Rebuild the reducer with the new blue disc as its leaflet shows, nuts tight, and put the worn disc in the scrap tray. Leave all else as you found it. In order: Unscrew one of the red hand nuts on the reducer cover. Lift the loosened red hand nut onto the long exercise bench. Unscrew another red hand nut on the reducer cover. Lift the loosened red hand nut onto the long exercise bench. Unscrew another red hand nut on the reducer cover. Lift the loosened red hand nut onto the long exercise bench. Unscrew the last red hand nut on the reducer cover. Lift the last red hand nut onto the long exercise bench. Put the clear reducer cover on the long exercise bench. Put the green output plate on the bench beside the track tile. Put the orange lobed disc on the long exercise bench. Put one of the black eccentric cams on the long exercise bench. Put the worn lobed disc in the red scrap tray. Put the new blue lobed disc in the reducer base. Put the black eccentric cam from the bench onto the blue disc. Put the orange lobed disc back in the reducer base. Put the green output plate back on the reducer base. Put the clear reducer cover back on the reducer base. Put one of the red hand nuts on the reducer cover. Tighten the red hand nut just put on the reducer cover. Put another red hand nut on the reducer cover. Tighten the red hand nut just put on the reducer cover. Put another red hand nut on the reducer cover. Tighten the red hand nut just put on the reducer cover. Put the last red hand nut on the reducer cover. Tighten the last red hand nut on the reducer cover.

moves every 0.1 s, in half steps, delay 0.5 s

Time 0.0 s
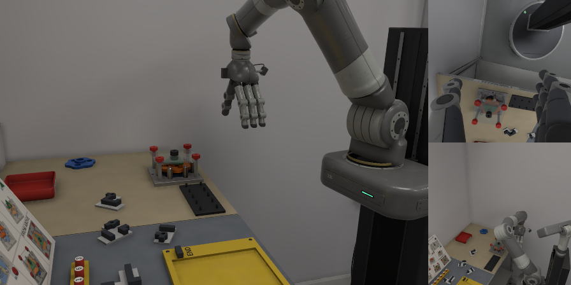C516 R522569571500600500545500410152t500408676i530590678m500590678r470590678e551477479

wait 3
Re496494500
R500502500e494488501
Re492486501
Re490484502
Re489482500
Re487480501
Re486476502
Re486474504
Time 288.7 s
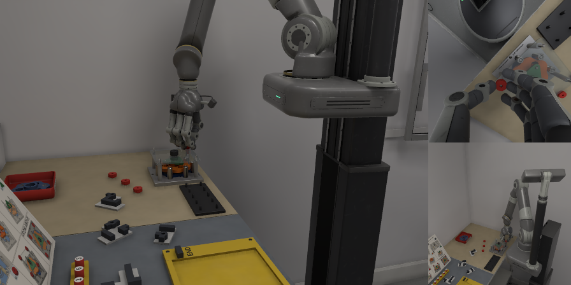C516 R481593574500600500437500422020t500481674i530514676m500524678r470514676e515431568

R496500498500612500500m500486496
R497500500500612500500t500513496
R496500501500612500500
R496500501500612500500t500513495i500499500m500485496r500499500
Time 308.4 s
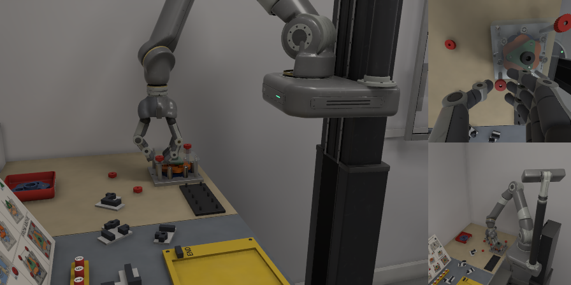C516 R462592538500600500598500518021t500478676i530518678m500523679r470518678e505439570

R501500502500606500500t500508497i500496499m500492498r500496499
R503498500500610500500
R503498500500610500500
R502500499500610500500i500498500
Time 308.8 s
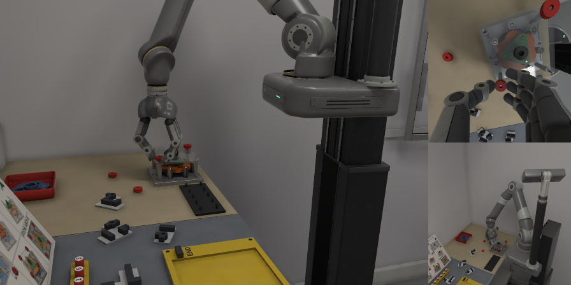C516 R462592538500600500599500489021t500479675i530520677m500524678r470521677e504439568

R502500499500610500500m500492498r500499500
R502498499500610500500
R502498499500610500500
R500500497500610500500t500508498m500491498r500499500
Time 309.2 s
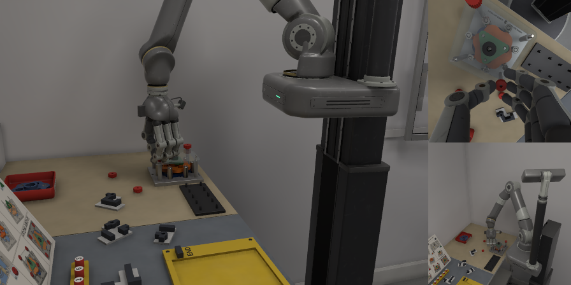C516 R462592539500600500551500414020t500481674i530516676m500523678r470516676e504435558

R500500497500612500500
R499500498500610500500
R499500498500610500500t500509497i500499500r500499500
R499500498500610500500
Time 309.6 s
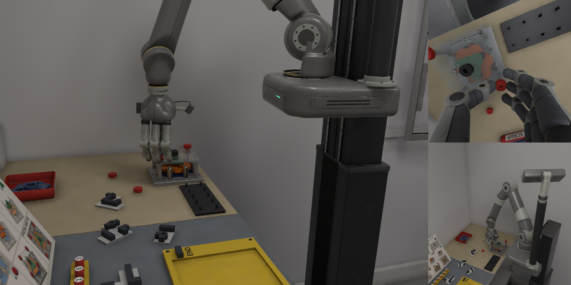C516 R462592539500600500480500402020t500481674i530515676m500523678r470516676e503434552

R499500498500610500500m500491497
R499500498500612500500
R497500500500612500500r500499500
R497500500500610500500
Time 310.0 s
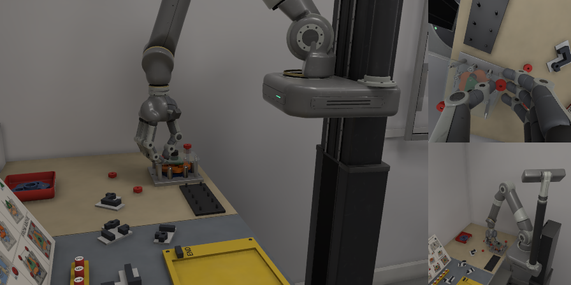C516 R463592538500600500408500461019t500480675i530515676m500523678r470515676e503433541

R497500500500610500500
R497500500502610499500
R497500500502610499500t500510497m500490497
R498500501500610500500
